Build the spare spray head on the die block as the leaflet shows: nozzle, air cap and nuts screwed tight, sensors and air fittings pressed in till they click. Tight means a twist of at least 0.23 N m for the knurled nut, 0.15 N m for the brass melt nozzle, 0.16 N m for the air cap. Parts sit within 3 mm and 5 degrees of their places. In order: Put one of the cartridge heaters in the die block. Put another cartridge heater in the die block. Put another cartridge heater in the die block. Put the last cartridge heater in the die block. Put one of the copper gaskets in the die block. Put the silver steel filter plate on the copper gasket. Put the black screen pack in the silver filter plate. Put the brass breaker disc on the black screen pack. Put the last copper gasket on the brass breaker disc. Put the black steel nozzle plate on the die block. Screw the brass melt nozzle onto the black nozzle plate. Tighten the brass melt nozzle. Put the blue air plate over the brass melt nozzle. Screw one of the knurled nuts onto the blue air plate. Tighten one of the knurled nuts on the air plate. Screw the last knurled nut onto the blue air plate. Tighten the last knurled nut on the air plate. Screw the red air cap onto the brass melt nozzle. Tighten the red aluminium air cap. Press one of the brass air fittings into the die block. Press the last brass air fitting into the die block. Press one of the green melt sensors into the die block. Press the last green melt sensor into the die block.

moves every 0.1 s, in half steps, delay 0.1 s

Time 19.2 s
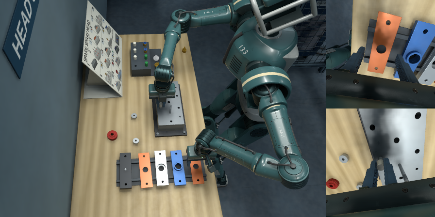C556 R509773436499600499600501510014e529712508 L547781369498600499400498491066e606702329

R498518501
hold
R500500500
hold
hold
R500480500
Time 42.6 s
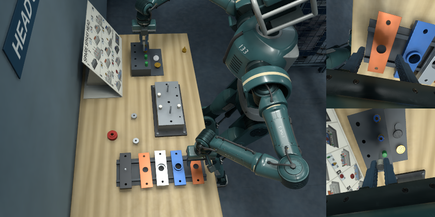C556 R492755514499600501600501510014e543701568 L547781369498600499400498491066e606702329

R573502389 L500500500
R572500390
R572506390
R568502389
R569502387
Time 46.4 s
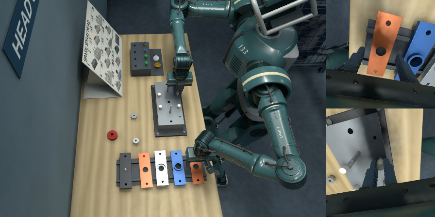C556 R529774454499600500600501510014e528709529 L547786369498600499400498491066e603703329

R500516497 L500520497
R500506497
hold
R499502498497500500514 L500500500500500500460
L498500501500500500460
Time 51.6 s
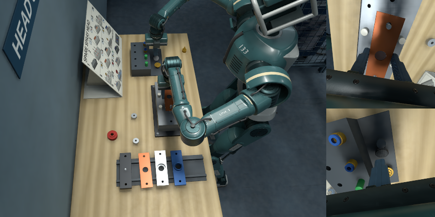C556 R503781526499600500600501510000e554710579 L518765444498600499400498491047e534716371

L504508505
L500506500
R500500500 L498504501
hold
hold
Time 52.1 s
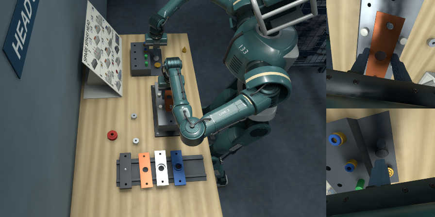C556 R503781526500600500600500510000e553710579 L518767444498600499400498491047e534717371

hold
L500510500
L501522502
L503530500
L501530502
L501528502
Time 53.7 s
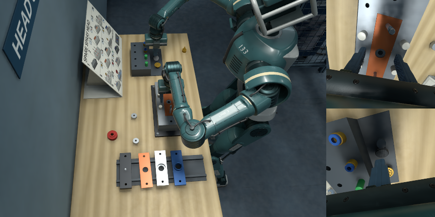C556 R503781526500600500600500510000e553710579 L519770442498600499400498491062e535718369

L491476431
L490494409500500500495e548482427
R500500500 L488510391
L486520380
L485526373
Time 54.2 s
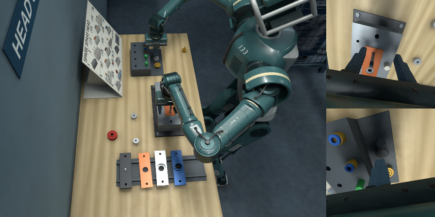C556 R503781526500600500600500510000e554711579 L515769418498600499400498491060e549715351

L485528370
L484528371
L486528374
L487528379
L490528384
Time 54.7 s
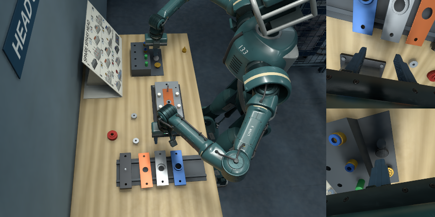C556 R503781526500600500600500510000e554711579 L512776384498600499400498491060e569713337

L489524401
L493520422e525488489
L494514447
L495508467
L498504486
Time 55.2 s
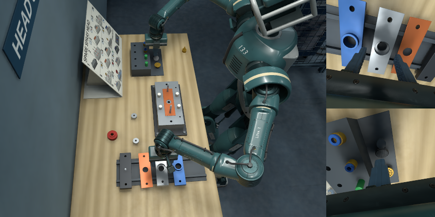C556 R503781526500600500600500510000e554711579 L510781366498600499400498492060e576711333

hold
L500500500
hold
L500502500
L498516501
L498530501
L498536501
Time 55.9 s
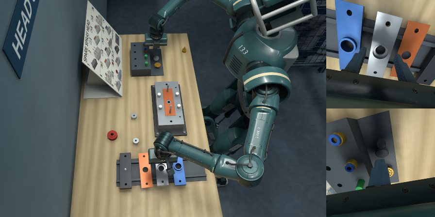C556 R503781526500600500600500510000e554711579 L510784366498600499400498491060e575712334

L500532500
L500518500
hold
hold
L500500500500500500460
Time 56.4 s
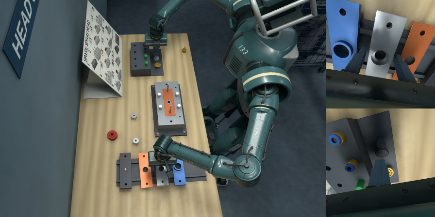C556 R503781526500600500600500510000e554711579 L509788366498600499400498491060e575714334

L500500500500500500460
L500500500500500500460
L500500500500500500460
L500500500500500500490
L500500500500500500490
L500500500500500500490
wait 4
L500480500
L500456503
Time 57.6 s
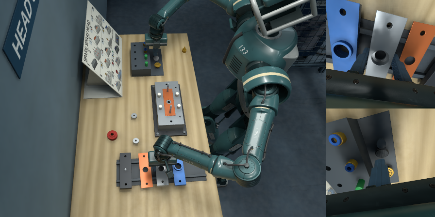C556 R503781526500600500600500510000e554711579 L510788366498600499400498491048e575713334

L496422511
L501402523
L502398546
L505412570
L509434593
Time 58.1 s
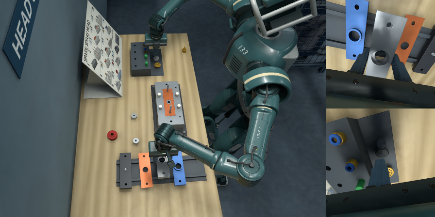C556 R503781526500600500600500510000e554711579 L510769372498600499400498491048e573710334

L511450607
L514458620e434498534
L513462629e423494543
L515464630e418494552
L515464630e415496563
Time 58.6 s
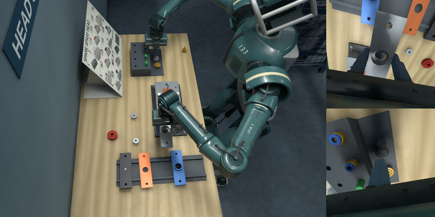C556 R503782526500600500600500510000e553711579 L513757402498600498400498491048e556709344

L513460634e412490576
L515462633e414488587
L513474621e425490591
L511492604e443498578
L509516577e461504562
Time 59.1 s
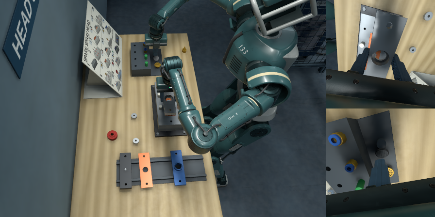C556 R503782526500600500600500510000e553710579 L517750435498600498400498491048e535707366

L508534552
L505534527
L502522509
L500510500
hold
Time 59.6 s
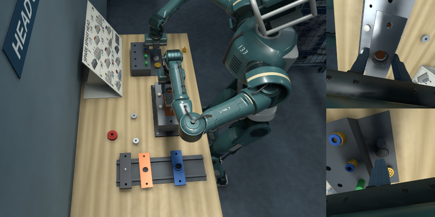C556 R503781526500600500600500510000e554711579 L518758444498600499400498491048e533711371

hold
hold
L502496499
L503498497
L503504497
L502508499
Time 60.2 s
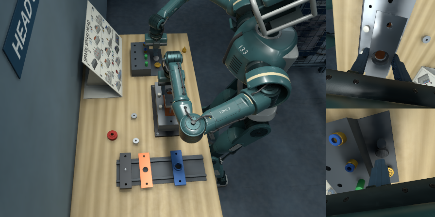C556 R503782526500600500600500510000e554711579 L518759444498600499400498491048e533711371

L500514500
L500518500
L497520497
L496510495
L496506495
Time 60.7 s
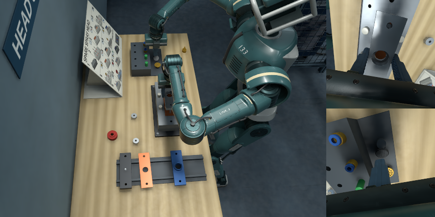C556 R503782526500600500600500510000e554711579 L518764444498600499400498491048e533714371

L497506497
L503504500
L508498503
L504502502
L499504498
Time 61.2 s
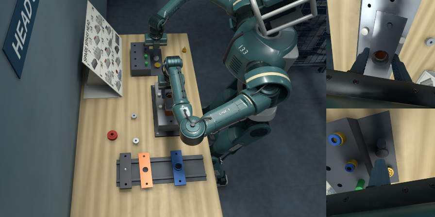C556 R503782526500600500600500510000e553711579 L519765444497600499400497491048e533714371

L499504498
hold
L499502498
hold
L499500498
L499494498
L499486498
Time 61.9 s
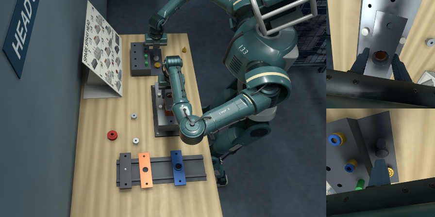C556 R503782526500600500600500510000e554711579 L519765444498600498400498491048e533715371

L500486500
L504490502
L504498502
L501502502
L497504497502498499500
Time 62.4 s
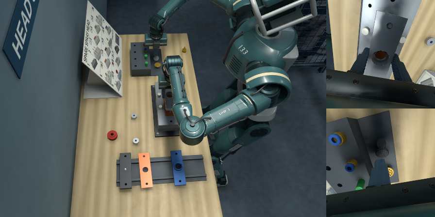C556 R503781526500600500600500510000e553711579 L519764444497600499400497491048e533715371

L493504492
L495506494
L500506497
L502502499
hold
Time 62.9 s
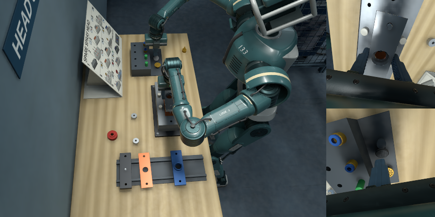C556 R503782526500600500600500510000e554711579 L518766444498600500400498491048e534716370

hold
hold
L500512497
L500530497
L499540496
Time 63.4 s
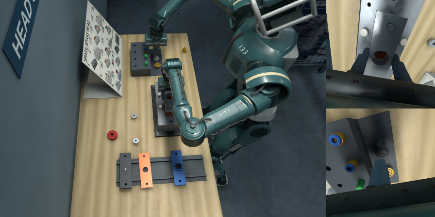C556 R503781526500600500600500510000e554711579 L518770444498600500400498491048e534717370

L499540496498500501514
L499524496
L500508497
hold
L500502500499500498500
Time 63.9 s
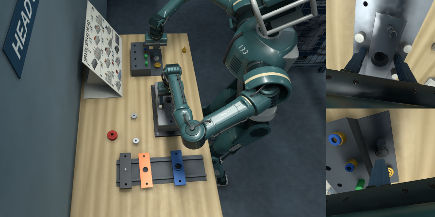C556 R503781526500600500600500510000e554711579 L518775443497600500400497491062e535720370

hold
hold
hold
R499518498
R499534498
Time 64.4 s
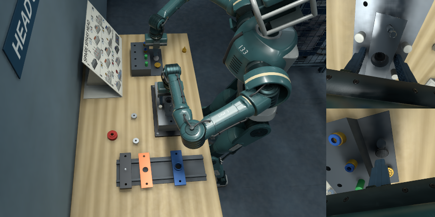C556 R503783526499600500600500510000e553711578 L518775443498600499400498491062e535720370

R500538500
R502528499
R502520499
R500516497
R502512496
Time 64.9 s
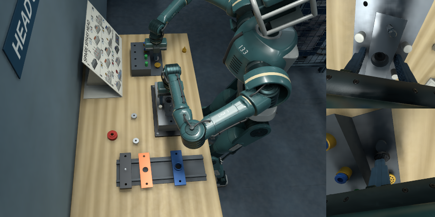C556 R503790525500600500600500510000e553714577 L518775443498600499400498491062e535720370

R505510493
R506514492500502500500
R509516492
R515514495
R519512497
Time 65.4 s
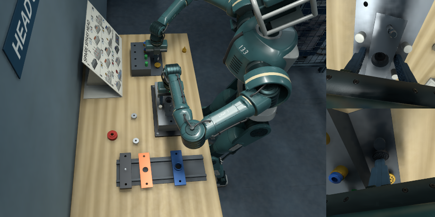C556 R504791523499600500600501509000e552715577 L518775443498600499400498491062e535720370

R521510500
R521508500
R516508500
R508504503499500498540
R507488505499500498540
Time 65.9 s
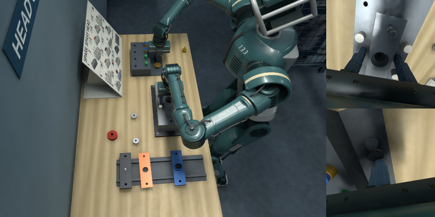C556 R508791523498600500600502509000e554715578 L518775443498600499400498491062e535720370

R505472506500500497540e502478506
R502464509500500500539e507478508
R502470514
R502484511
hold
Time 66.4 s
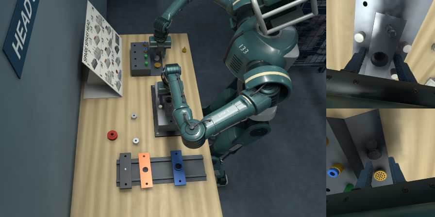C556 R509785526499600500600501509044e556711581 L518775443498600499400498491062e535719370

hold
hold
hold
R492508509500500503494
R485516516500500506500
R486522515500500506500
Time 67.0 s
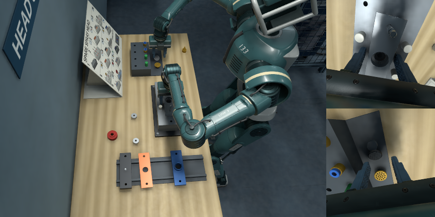C556 R507786527498600500600502509041e557712581 L518775443498600499400498491062e535719370

R491524511501500504500
R495524504
R498520501
R500512500
R500506500
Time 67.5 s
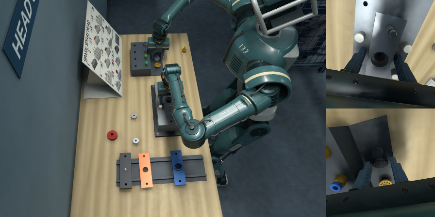C556 R506791528495600500599505509041e557714581 L518775443498600499400498491062e535719370

hold
R500500500500500500491
hold
hold
hold
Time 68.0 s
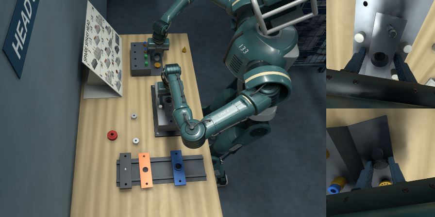C556 R506791528495600500599505509033e557714581 L518775443498600499400498491062e535719370

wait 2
R506498492500500497500
R511498485500500494500
R511498482500500494500
R509502487500500494500
R506506495
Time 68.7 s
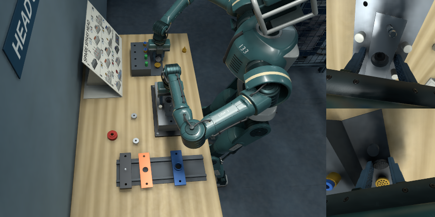C556 R508791525499600501600501509033e555714579 L518775443498600499400498491062e535719370

R502508499499500498513
R500506500500500500500
hold
hold
hold
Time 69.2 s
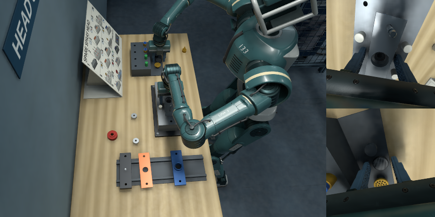C556 R508792525499600501600501509046e555715579 L518775443498600499400498491062e535719370

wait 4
R500498500500500500460
R500500500500500500460
R500500500500500500460
hold
hold
